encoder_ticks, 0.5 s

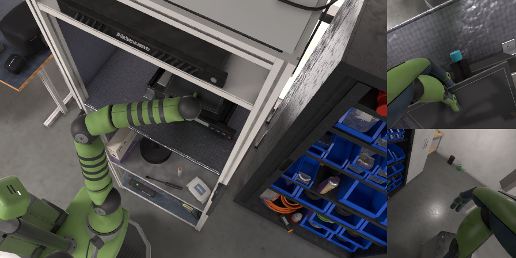R joints -73 23 -12 39 -40 111 38, 361 13 980, 0 0 -100, 100 0 0, 118, tips 15 -28 141, 23 110 144, 6 110 144. L joints 7 -20 -14 85 -52 94 -112, 215 710 822, -18 90 -40, -9 39 92, 7, tips 15 -31 146, 24 -52 145, 6 -53 144. Torso joints 530. Camera 453 82 1891, -15 42 -90, 88 46 7
1219,2305,1910,2486,1597,3309,2476,118,15,-28,141,23,110,144,6,110,144,2133,1824,1889,3019,1455,3117,771,7,15,-31,146,24,-52,145,6,-53,144,530

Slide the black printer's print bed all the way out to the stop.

1219,2305,1911,2487,1597,3308,2476,118,15,-28,141,23,110,144,6,110,144,2128,1779,1979,3096,1455,3174,855,0,18,-50,145,21,-38,138,5,-45,140,530
